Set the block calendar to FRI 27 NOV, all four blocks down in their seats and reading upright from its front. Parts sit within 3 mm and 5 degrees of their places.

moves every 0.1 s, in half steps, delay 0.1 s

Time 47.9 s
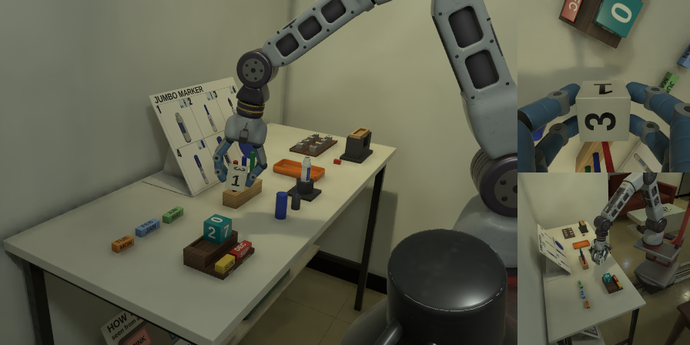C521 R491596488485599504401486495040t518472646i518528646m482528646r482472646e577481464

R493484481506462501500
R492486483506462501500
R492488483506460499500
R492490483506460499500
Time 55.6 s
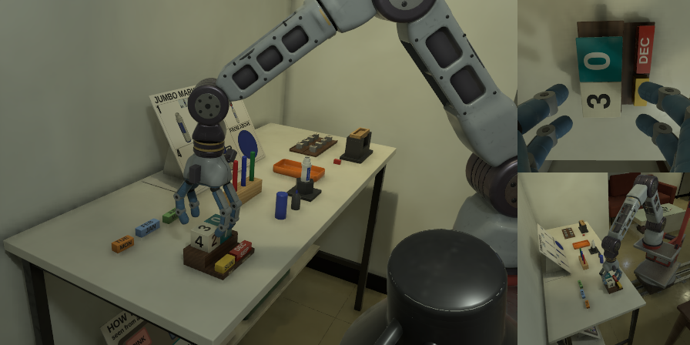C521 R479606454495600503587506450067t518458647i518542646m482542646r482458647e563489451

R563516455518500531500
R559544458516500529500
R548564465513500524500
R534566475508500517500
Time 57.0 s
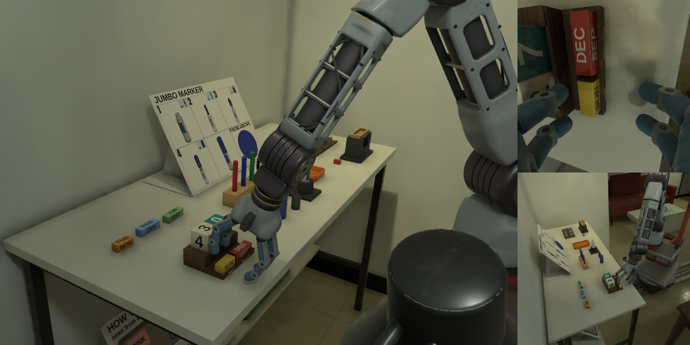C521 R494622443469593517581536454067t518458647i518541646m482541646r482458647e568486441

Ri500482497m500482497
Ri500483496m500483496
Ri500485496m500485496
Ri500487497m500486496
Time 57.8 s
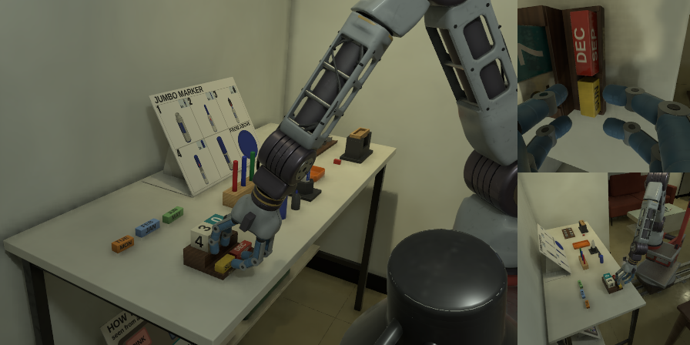C521 R494622443469593517581536454032t518457647i518505640m482505640r482457646e568486441

hold
hold
R496508501
R492518503m500499500
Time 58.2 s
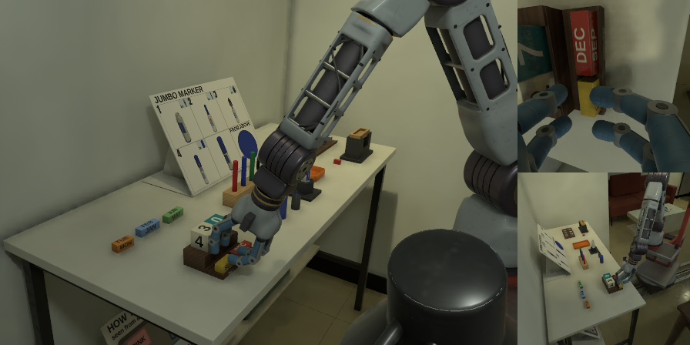C521 R494622443469593517581536454021t518457647i518495636m482495636r482457646e568486441

R491526505
R493526503
R496524501
R498522500
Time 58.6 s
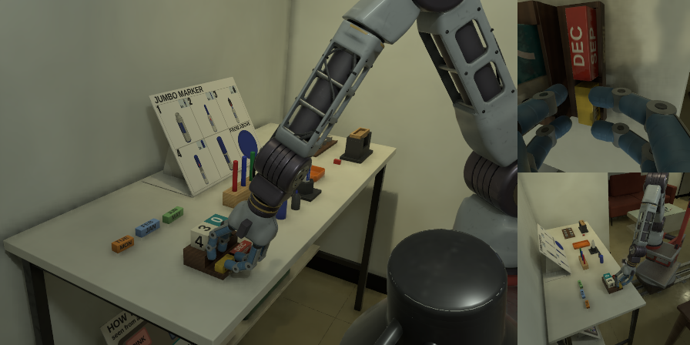C521 R493626443469593517581536454021t518457647i518495636m482495636r482457646e564488441

hold
hold
R500500500
hold
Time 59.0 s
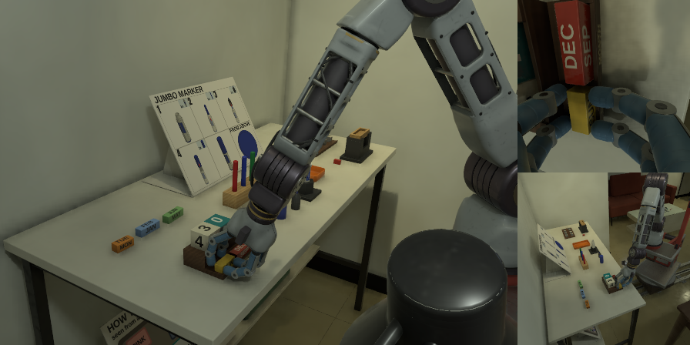C521 R493629443469593517581536454021t518457647i518495636m482494636r482458646e562490441

Rt500510500r500508500
Rr500514500
hold
Rt500508500
Rt500511499
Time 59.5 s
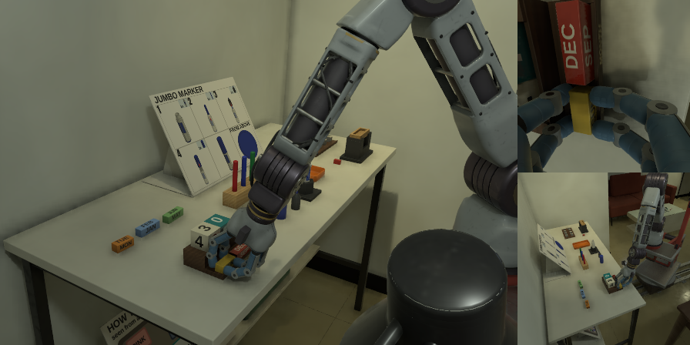C521 R493629443468593517581536454016t518464647i518496637m482495636r482464647e562490441

Rt501513498i500497498m500498499r500508499
Rt501515497i500496497m500496498
Rt501515496i500494496m500495497
Rt500516495i500492495m500493496
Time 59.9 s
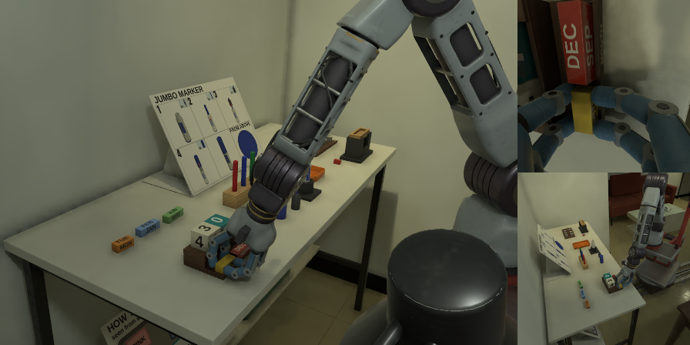C521 R492629444468593517581536454014t519467647i518497637m482496637r482465647e562490441

hold
hold
R505482497500502500500
R507462495500504502500
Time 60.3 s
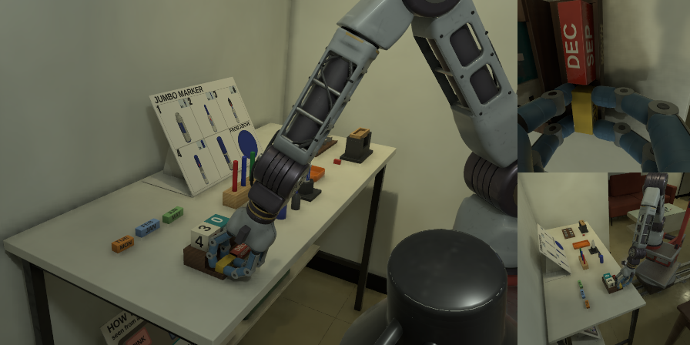C521 R492629444468593517581536454014t519467646i518497637m482496637r482465647e562490441

R508450501495516505500t499500501i500496498m500498499
R509454509493528507500i500493497m500496497
R508462515491536507500t498500501i500491495m500495496
R506472517491538507500t499503500i500490494m500493495
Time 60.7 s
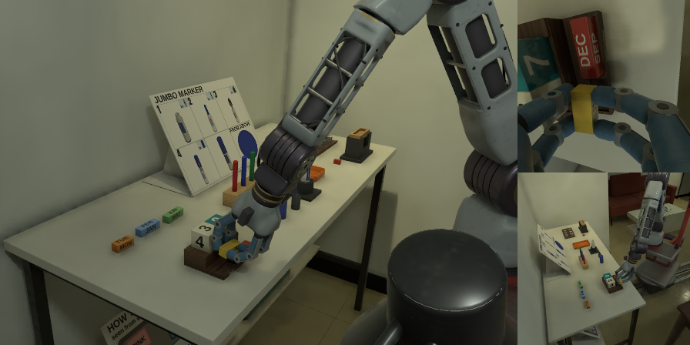C521 R494619444467593519572537442015t518465647i518496637m482496637r482465647e569485441

R503480519491540505500t500506499i500489493m500492495
R503484519491540505500t501509498m500491495
R503486521489538504500
R505488521490538503500
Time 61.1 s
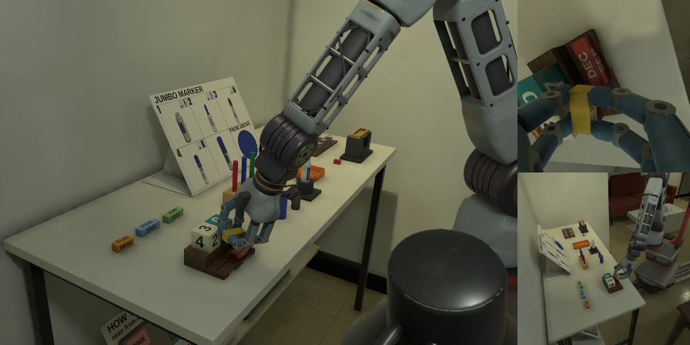C521 R495614449470593522548534419014t518464647i518495636m482494636r482464647e573482444

R505490519492538503500t500504499i500500499m500500499
R503492519492538503500t500507499
R503492519492538503500t501510498i500500498
R503492521492538503500t501511497i500497497m500497499
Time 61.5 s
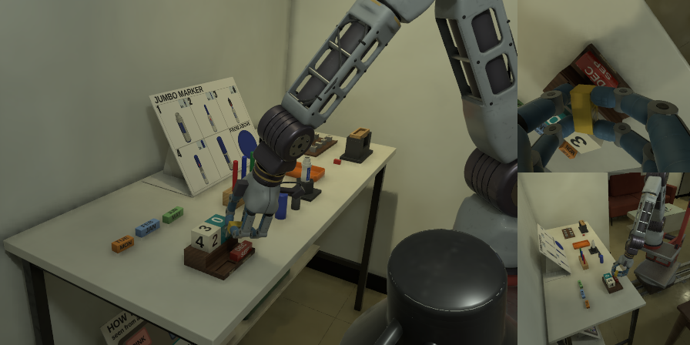C521 R496613453474594523526530408015t518466647i518497637m482497637r482466647e574482445

R503492521492538503500t501511497i500494496m500495498
R503494521492538503500i500491495m500492497
R505496519492538503500
R503496519492538503500
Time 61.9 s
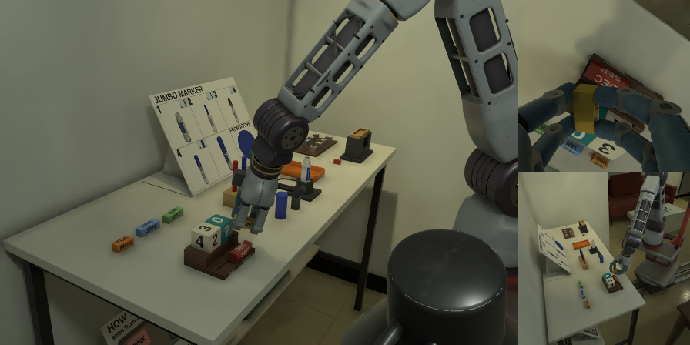C521 R497611457478595524498524403014t519468646i518498637m482497638r482466647e574482447

R503496519492540503500
R503498521492538501500
R503498521492538501500
R503500521492538501500
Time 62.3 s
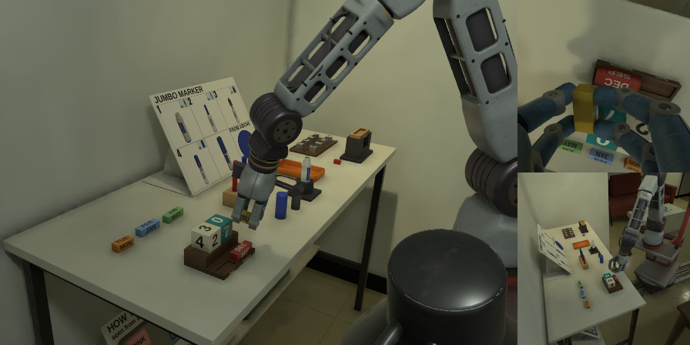C521 R498611462484596523467517407014t519468646i518498637m482496638r482465647e574482449

R503498519492540501500
R503500521492540501500
R503500521494538501500
R503502519494538501500
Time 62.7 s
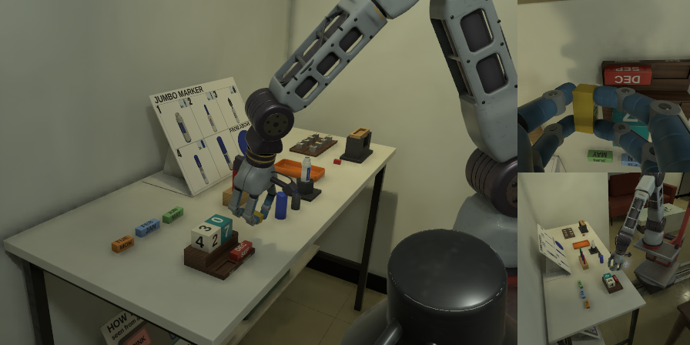C521 R499611466490597522442512420014t519468646i518498637m482496638r482465647e572483451

R503500519492538501500
R503500521492538501500
R503502521492540501500
R503504521494540499500
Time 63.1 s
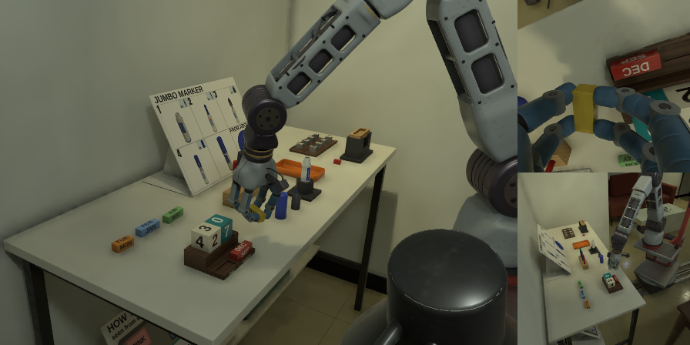C521 R500611470495598518421507439014t519468646i518498637m482496638r482465647e571483454

R503502521494538499500
R503502521492538499500
R503504521492538499500
R503506521494538499500
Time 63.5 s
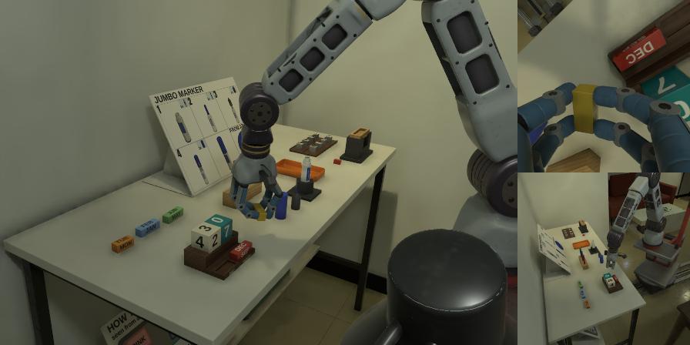C521 R501612474500599514408506460014t519468646i518498637m482496638r482465647e570484457

R503506519494538499500
R503506519492540497500
R503506521492540497500
R503506521492538497500
